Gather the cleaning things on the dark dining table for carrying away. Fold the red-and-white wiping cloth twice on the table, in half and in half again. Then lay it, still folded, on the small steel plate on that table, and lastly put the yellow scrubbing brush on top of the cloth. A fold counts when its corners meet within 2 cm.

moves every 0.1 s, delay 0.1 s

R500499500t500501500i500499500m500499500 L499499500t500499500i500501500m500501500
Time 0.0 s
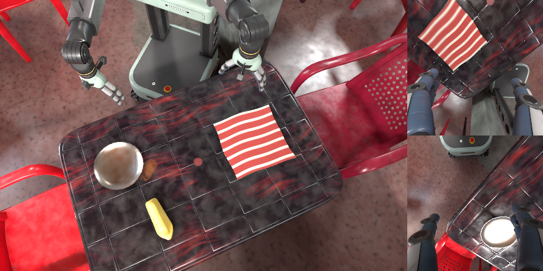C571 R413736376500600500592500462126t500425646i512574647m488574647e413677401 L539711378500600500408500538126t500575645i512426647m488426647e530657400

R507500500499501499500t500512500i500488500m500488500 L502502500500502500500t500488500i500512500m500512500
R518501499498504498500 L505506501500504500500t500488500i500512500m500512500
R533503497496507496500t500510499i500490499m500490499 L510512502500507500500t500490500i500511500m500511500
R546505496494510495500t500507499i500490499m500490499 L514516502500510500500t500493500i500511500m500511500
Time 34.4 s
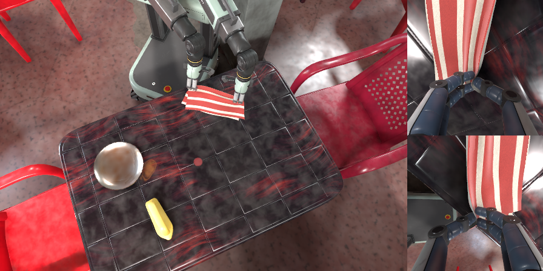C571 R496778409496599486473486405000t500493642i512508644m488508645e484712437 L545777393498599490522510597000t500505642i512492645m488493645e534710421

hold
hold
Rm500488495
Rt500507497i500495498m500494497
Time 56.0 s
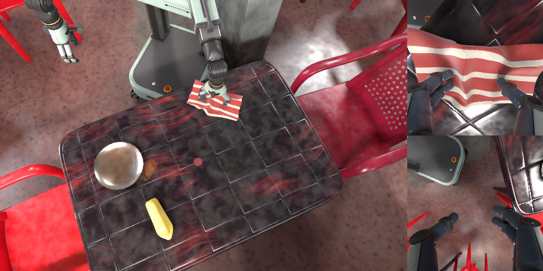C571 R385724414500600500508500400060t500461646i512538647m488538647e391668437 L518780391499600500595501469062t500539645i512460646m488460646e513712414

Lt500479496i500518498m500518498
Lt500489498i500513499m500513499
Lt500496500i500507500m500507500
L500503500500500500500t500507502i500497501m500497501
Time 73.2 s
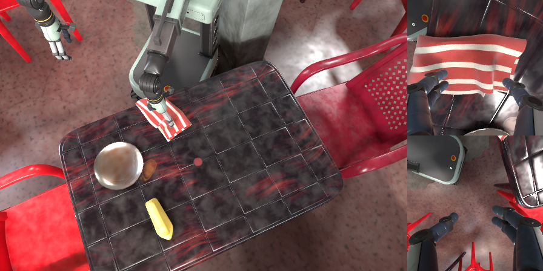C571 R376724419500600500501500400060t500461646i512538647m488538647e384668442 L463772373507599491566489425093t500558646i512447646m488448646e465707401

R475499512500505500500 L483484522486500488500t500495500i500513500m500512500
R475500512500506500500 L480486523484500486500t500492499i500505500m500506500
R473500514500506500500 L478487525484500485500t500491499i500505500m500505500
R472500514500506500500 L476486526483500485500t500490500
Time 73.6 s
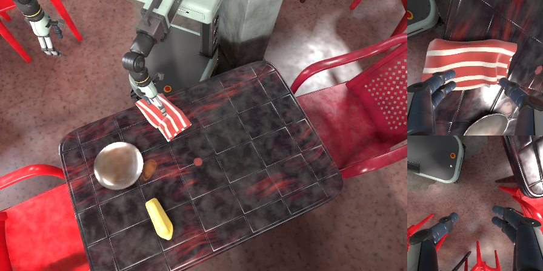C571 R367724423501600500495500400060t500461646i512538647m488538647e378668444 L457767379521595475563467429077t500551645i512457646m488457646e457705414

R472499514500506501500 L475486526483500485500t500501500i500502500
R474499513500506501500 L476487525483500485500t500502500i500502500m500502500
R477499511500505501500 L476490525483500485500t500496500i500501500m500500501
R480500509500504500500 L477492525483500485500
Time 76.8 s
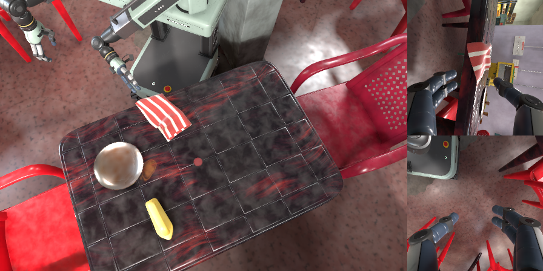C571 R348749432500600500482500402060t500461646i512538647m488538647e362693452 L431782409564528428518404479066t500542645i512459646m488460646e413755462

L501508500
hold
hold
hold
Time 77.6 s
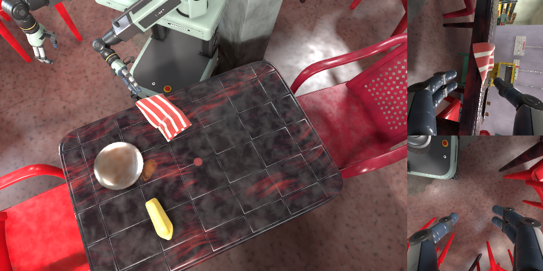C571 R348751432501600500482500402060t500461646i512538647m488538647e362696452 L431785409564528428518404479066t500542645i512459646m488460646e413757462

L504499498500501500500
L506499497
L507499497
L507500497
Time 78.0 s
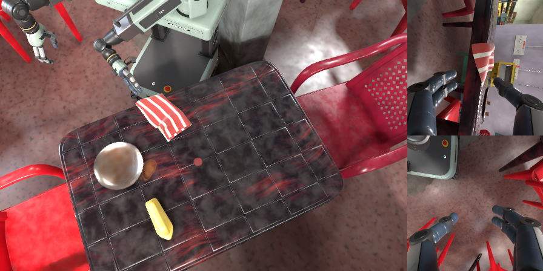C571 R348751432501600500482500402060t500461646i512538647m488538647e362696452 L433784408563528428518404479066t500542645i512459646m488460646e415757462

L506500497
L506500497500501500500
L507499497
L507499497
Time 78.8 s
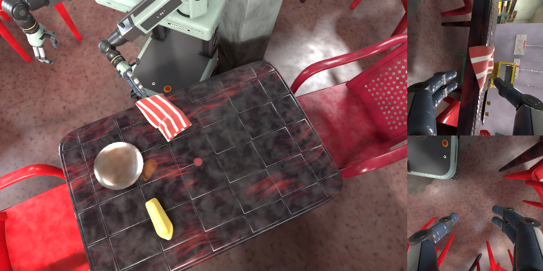C571 R348751432501600500482500402060t500461646i512538647m488538647e362696452 L437784406562528427518404479066t500542645i512459646m488460646e419757461

L506499497
L506499497
L506500497
L506500497500501500500
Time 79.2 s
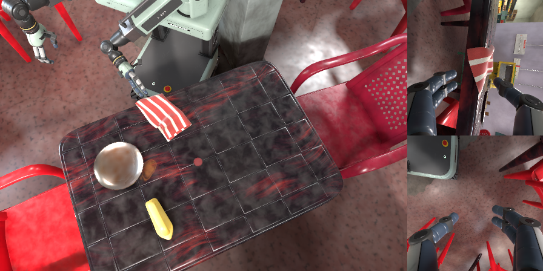C571 R348751432501600500482500402060t500461646i512538647m488538647e362696452 L439784405562528426518404479066t500542645i512459646m488460646e421756460

L506499497
L506499496
L506499496
L506500496
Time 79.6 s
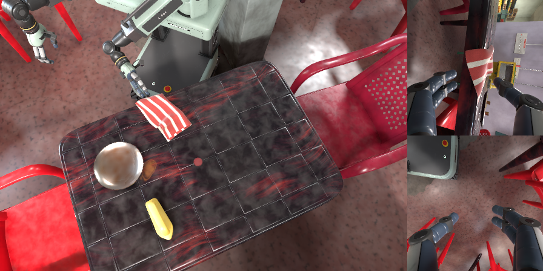C571 R348751432500600500482500402060t500461646i512538647m488538647e362696452 L441784404561527426518404479066t500542645i512459646m488460646e423756460

L506499496
L506499496
L506499496
L505499495
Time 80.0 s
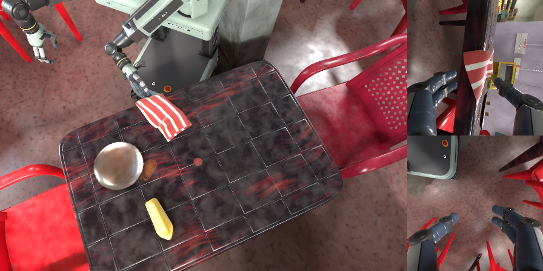C571 R348751432500600500482500402060t500461646i512538647m488538647e362696452 L443784403561528426518404479066t500542645i512459646m488460646e425756459

L505499495
L505499495
L505500495
L505500495
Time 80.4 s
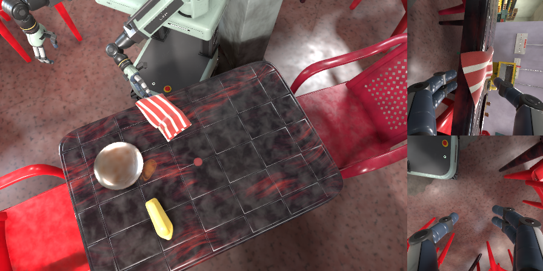C571 R348751432500600500482500402060t500461646i512538647m488538647e362696452 L445784401561527426518404479066t500542645i512459646m488460646e427756457

L504499495
L504499495
L504499495
L504499496
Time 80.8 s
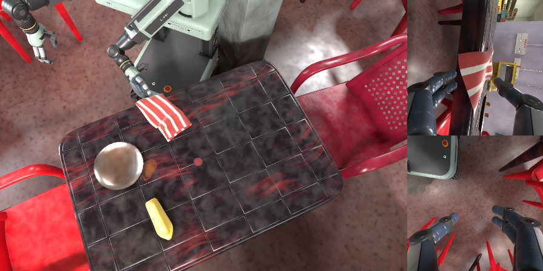C571 R348751432500600500482500402060t500461646i512538647m488538647e362696452 L447784399561528426518404479066t500542645i512459646m488460646e428756456

hold
hold
hold
hold
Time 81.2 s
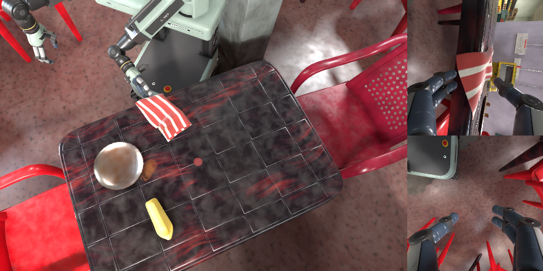C571 R348751432500600500482500402060t500461646i512538647m488538647e362696452 L447784398561528426518404479066t500542645i512459646m488460646e429756455

hold
L501500500
hold
hold
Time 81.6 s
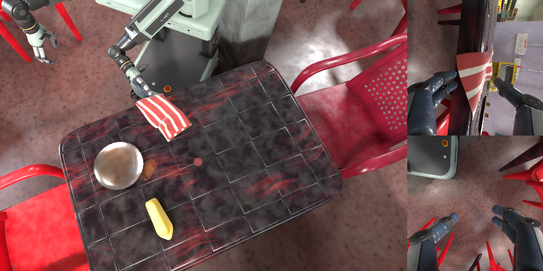C571 R348751432500600500482500402060t500461646i512538647m488538647e362696452 L448784398561527426517404479066t500542645i512459646m488460646e429756455

L501499499
hold
hold
hold
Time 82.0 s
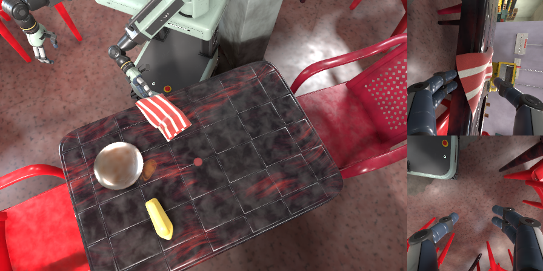C571 R348751432500600500482500402060t500461646i512538647m488538647e362696452 L448784398561528426518404479066t500542645i512459646m488460646e429756455

hold
L501499498
L501500496
L502500495
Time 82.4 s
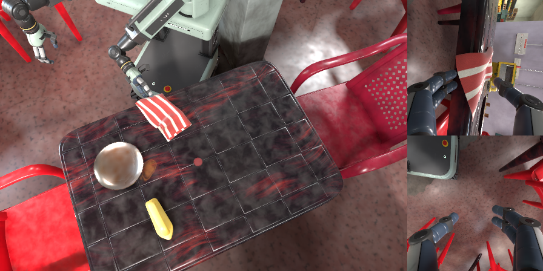C571 R348751432500600500482500402060t500461646i512538647m488538647e362696452 L448784398561528426518404479066t500542645i512459646m488460646e429756455

L502500495
L502499496
L500499500
hold
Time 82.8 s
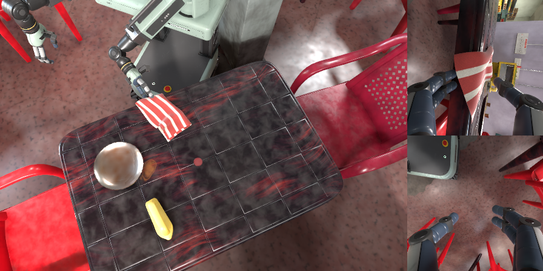C571 R348751432500600500482500402060t500461646i512538647m488538647e362696452 L448784397561528426518404478066t500542645i512459646m488459646e430755454

Lm500501501
hold
hold
hold
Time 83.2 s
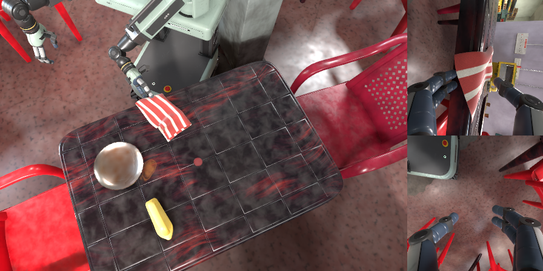C571 R348751432500600500482500402060t500461646i512538647m488538647e362696452 L448784397561528426518404479066t500542645i512459646m488459647e430756454

hold
L500498500
L500497501
L500495501
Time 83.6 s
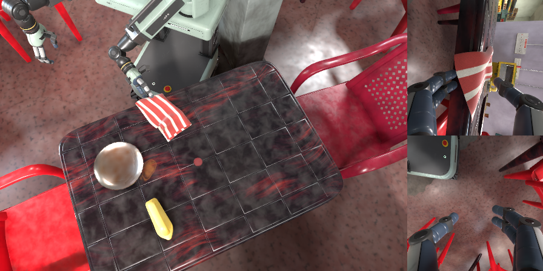C571 R348751432500600500482500402060t500461646i512538647m488538647e362696452 L448784397561528426518404479066t500542645i512459646m488460647e430755454

L500494501
L500493501t500498500i500502500m500501499
L500492500
L500492500t500499500i500501500m500501500
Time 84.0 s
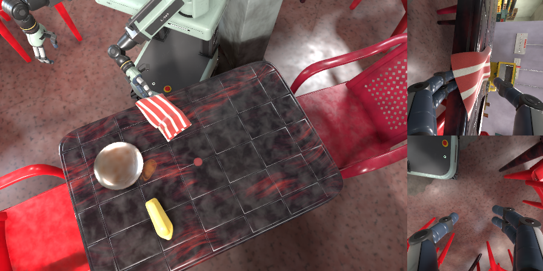C571 R348751432500600500482500402060t500461646i512538647m488538647e362696452 L448781397561528426517404479063t500541645i512460646m488461646e430753455

L500492500t500499500i500501500
L501493500t500498500i500501500m500501500
L501493500
L500493500i500501500m500501500
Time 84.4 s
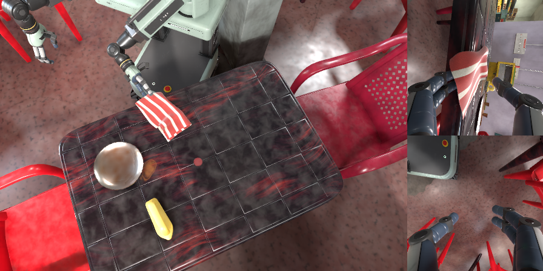C571 R348751432500600500482500402060t500461646i512538647m488538647e362696452 L448779397561528426518404479062t500540645i512461646m488461647e430752455

L500492500t500499500i500501500m500501500
L500492500t500498500
L500494499i500501500m500501500
Li500501500m500501500
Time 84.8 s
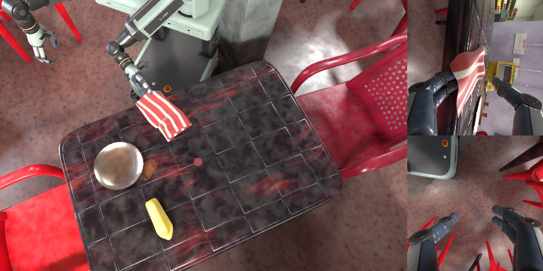C571 R348751432500600500482500402060t500461646i512538647m488538647e362696452 L448776397561528426518404479059t500538645i512461646m488462646e430749455

Lt500498500i500502500m500502500
Lt500499500i500501500m500501500
Lt500498500i500501500m500501500
Lt500498500i500502500m500502500
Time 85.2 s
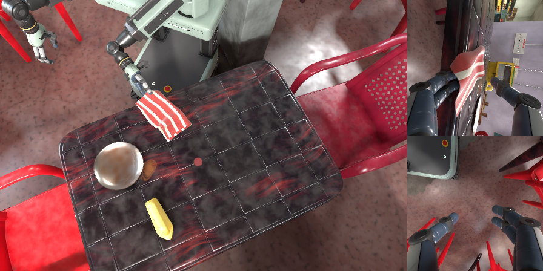C571 R348751432500600500482500402060t500461646i512538647m488538647e362696452 L448776397561528426518404479057t500536645i512462647m488463647e430749455

L500500501
L500501502i500501500m500501500
L500502502t500495500i500505500m500505500
L500502501
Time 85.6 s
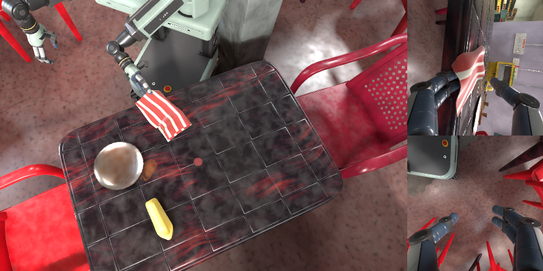C571 R348751432500600500482500402060t500461646i512538647m488538647e362696452 L448777398561527426517404479052t500534646i512465647m488465647e430750455

L499502500t500495500i500505500m500505500
L500502500t500495500i500505500m500505500
L500502499t500495500i500505500m500505500
L501502499t500495500i500507500m500505500
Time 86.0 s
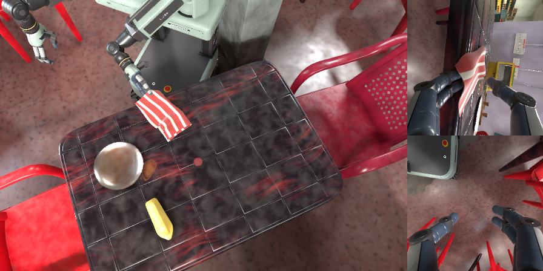C571 R348751432500600500482500402060t500461646i512538647m488538647e362696452 L448778398561527426517404479039t500528646i512471647m488472647e430751455

L501502498t500495500m500505500
L501502498t500495500i500505500m500505500
L501502498t500495500i500505500m500505500
Lt500495500i500505500m500505500
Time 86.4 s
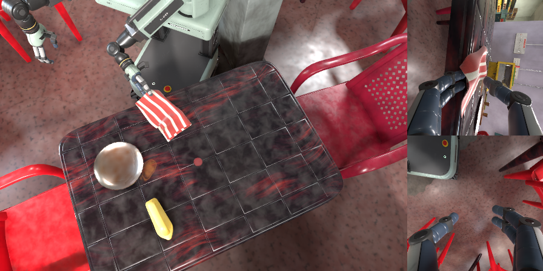C571 R348751432501600500482500402060t500461646i512538647m488538647e362696452 L448779398561528426518404478028t500521646i512477647m488475646e430751455

L501501498t500495500i500505500m500505500
L501501498t500495500i500505500
Lt500495500i500505500m500500501
Lt500495500i500505500m500499500
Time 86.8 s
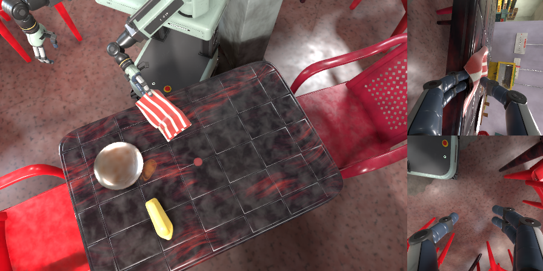C571 R348751432501600500482500402060t500461646i512538647m488538647e362696452 L448779398561528426518404478019t500516645i512482647m488477646e430751455

Lt500495500i500505500
Lt500495500i500505500
Lt500495500i500505500
Lt500495500i500505500
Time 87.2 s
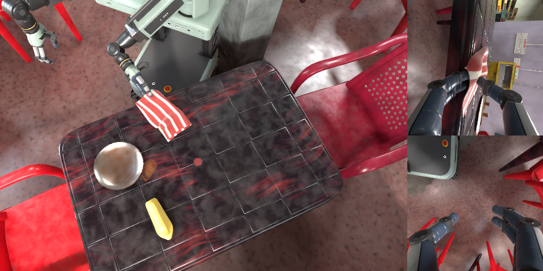C571 R348751432500600500482500402060t500461646i512538647m488538647e362696452 L448779398561528426518404478011t500510646i512488647m488477646e430752455

L501500498t500495500i500506500m500499501
Lt500495500i500506500
Lt500495500i500506500
Li500508499
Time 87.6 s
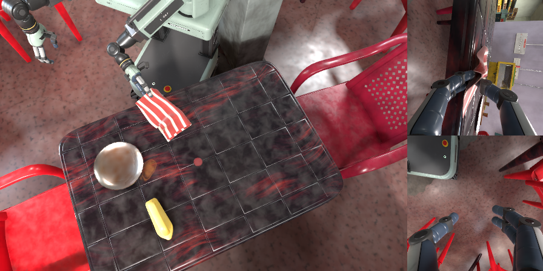C571 R348751432501600500482500402060t500461646i512538647m488538647e362696452 L448779398561528426518404478004t500506647i512492648m488477646e430752455

Lt500496498i500505498m500500501
Lt500492496i500509496m500504500
Lt500488494i500511495m500507499
L501500499t500486493i500513494m500508498
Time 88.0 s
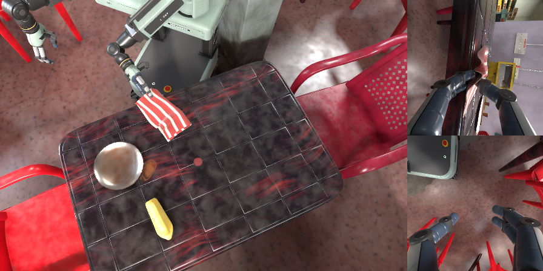C571 R348751432501600500482500402060t500461646i512538647m488538647e362696452 L448779398561528426518404478003t500505646i512492648m488477646e430752455

L500499501
L499498502
L499498502
L499498502t500489495i500512495m500502500
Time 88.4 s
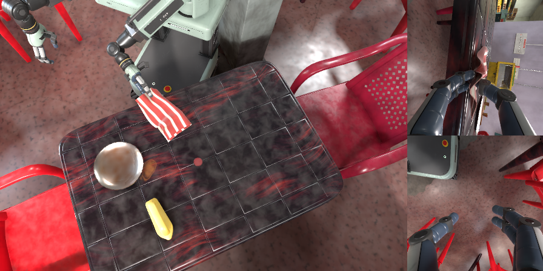C571 R348751432500600500482500402060t500461646i512538647m488538647e362696452 L447779398561528426518404479000t500504646i512491648m488482645e429752456

Lt500493497i500510497m500499501
Li500509497
hold
hold
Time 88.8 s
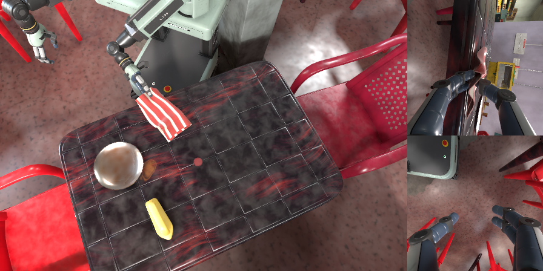C571 R348751432500600500482500402060t500461646i512538647m488538647e362696452 L447779399561528426518404479001t500504646i512491649m488480646e429751456

hold
L493497501501499501500
L486496503503497502500
L481494504504496503500
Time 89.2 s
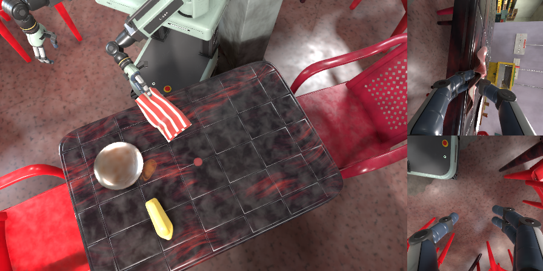C571 R348751432500600500482500402060t500461646i512538647m488538647e362696452 L445778399562529427519404478001t500504646i512491649m488480646e427750456

L480494504504495504500
L480494504504495504500
L481495504504495504500
L487496503
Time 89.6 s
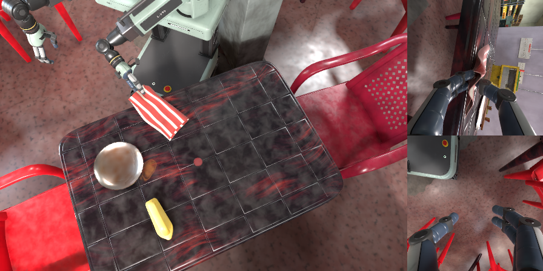C571 R348751432500600500482500402060t500461646i512538647m488538647e362696452 L439777401564535432524406475001t500504646i512491649m488480646e421747454

hold
hold
hold
L502496499503500503500
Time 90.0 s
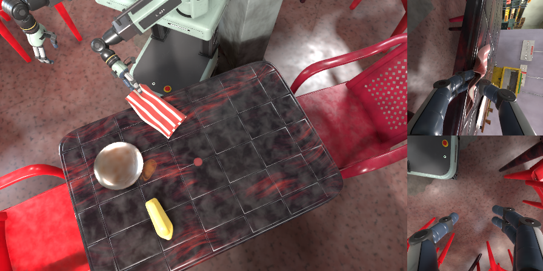C571 R348751432500600500482500402060t500461646i512538647m488538647e362696452 L436776401565537434526407474001t500504646i512491649m488480646e417745453

L504492497505500507500
L506487495508500511500
L507484494510500514500
L509482492512500515500
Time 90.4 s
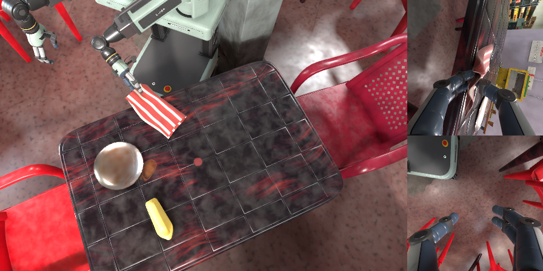C571 R348751432501600500482500402060t500461646i512538647m488538647e362696452 L437773400561548437535412467001t500504646i512491649m488480646e420740452

L510482491513500515500
L509484490513499515500
L508486490513499515500i500510496
L508488489513498514500
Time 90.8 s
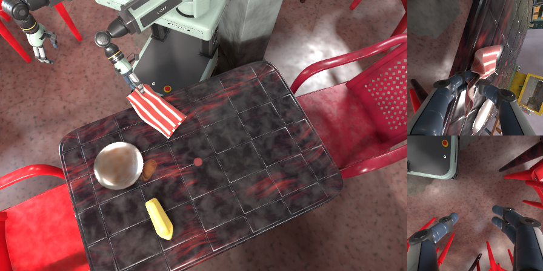C571 R348751432501600500482500402060t500461646i512538647m488538647e362696452 L441767397549571449553429453001t500504646i512491649m488480646e430723444

L509488488513499514500
L510489488513499515500
L511490489513500516500
L513491489513500516500
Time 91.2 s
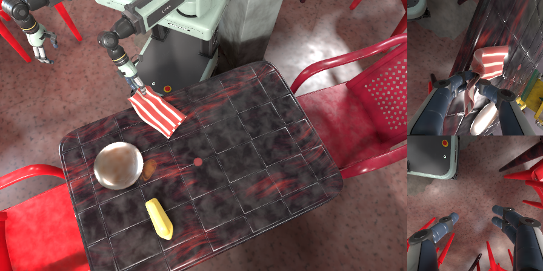C571 R348751432501600500482500402060t500461646i512538647m488538647e362696452 L443764394536584461564447444001t500504646i512491649m488480646e437715437

L514492490512500517500
L515493491511500517500
L515494492511501517500
L515495491510501517500
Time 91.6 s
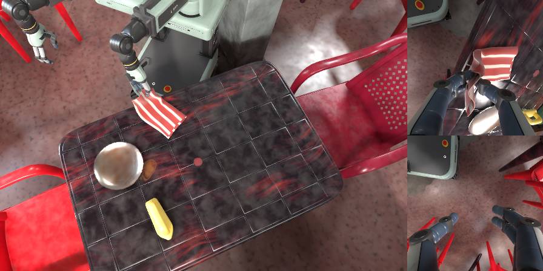C571 R348751432501600500482500402060t500461646i512538647m488538647e362696452 L449762390514596476573474437001t500504646i512491649m488480646e452706426

L515496491510501517500
L515497490511500517500
L514498490512500516500
L514499489512500516500
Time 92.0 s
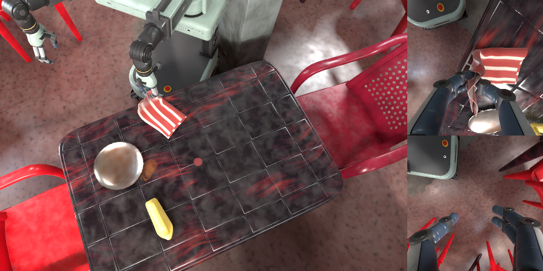C571 R348751432501600500482500402060t500461646i512538647m488538647e362696452 L453761387493599490576499435001t500504646i512491649m488480646e466704417

L514500488512500516500
L516501487512500516500
L516502486513500516500
L516503487513500516500
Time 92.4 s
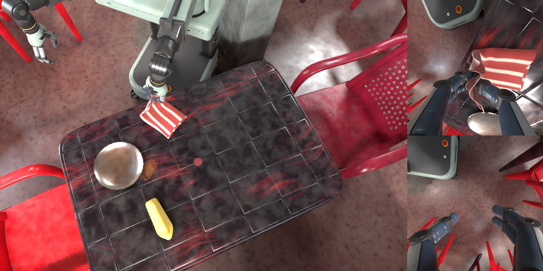C571 R348751432501600500482500402060t500461646i512538647m488538647e362696452 L458761383475597503574521436001t500504646i512491649m488480646e475705408

L515505488512500516500
L516507487512500515500
L516509487512500515500
L514509488511500513500
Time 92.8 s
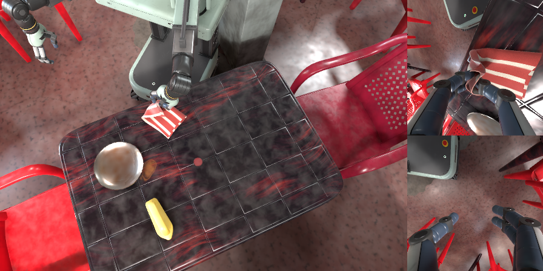C571 R348751432500600500482500402060t500461646i512538647m488538647e362696452 L464764379455587520566548442001t500503646i512491649m488480646e492712391

L511507491508500510500
L506504495505500506500
hold
hold
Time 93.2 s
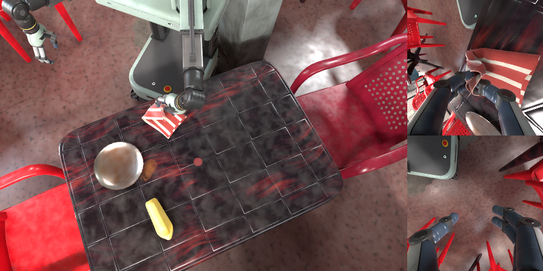C571 R348751432500600500482500402060t500461646i512538647m488538647e362696452 L466766376446580527561559446001t500503646i512491649m488480646e498717385

hold
hold
hold
hold
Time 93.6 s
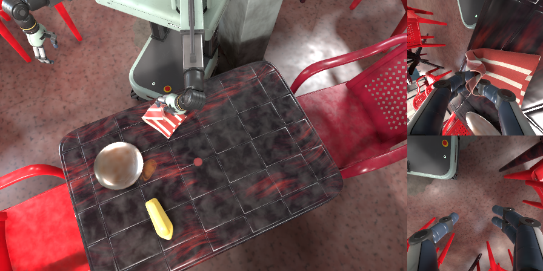C571 R348751432500600500482500402060t500461646i512538647m488538647e362696452 L466766376446580527561559446001t500503646i512491649m488480646e498717385

hold
hold
hold
hold
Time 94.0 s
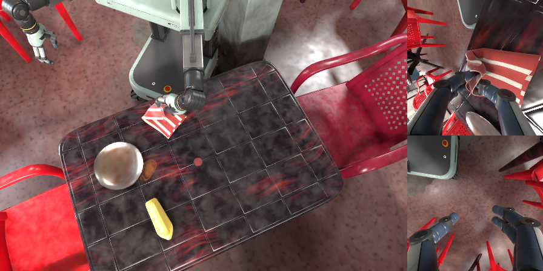C571 R348751432500600500482500402060t500461646i512538647m488538647e362696452 L466766376446580526561558446001t500503646i512491649m488480646e498717385

hold
hold
L503500498498499505500
L505501496497499509500
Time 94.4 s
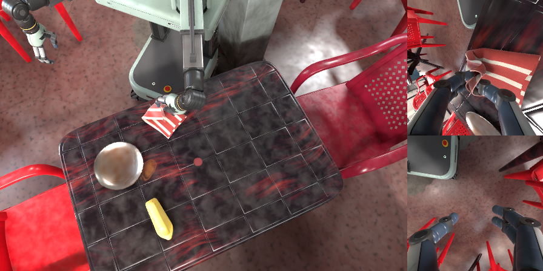C571 R348751432500600500482500402060t500461646i512538647m488538647e362696452 L466766376446580526561559446001t500503646i512491649m488480646e498717385

L507502494497499512500
L507502493497499513500
L507502494497499513500
L507503494497499513500
